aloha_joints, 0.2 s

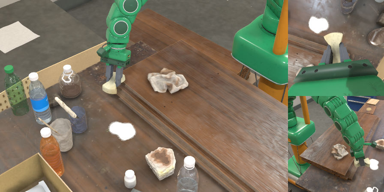R joints -63 17 -8 15 28 18 124, 212 778 115, -16 29 -94, 88 47 0, 25. Camera -768 1446 1138, 56 -47 -68, -65 -76 -2
[-1.106, 0.302, -0.139, 0.270, 0.494, 0.310, 2.173, 0.26]

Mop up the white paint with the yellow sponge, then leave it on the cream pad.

[-1.111, 0.321, -0.168, 0.243, 0.483, 0.312, 2.301, 0.20]
